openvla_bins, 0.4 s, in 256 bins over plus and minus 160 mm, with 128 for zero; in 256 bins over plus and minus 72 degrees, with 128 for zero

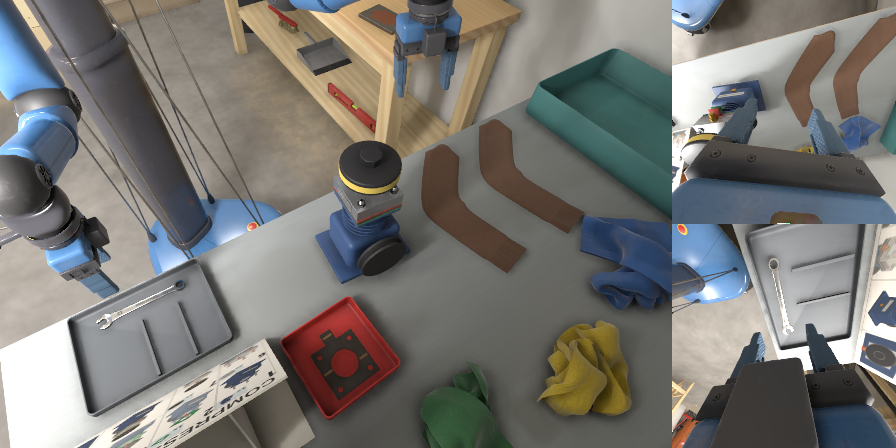R -393 83 651, 0 58 81, 50 70 -51, 60. L 158 -256 708, 9 61 79, 99 -17 2, 73. Base. Camera 1589, 0 -57 -82

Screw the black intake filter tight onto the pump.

128 128 128 128 128 128 163 153 97 157 122 84 72 211 128 128 128
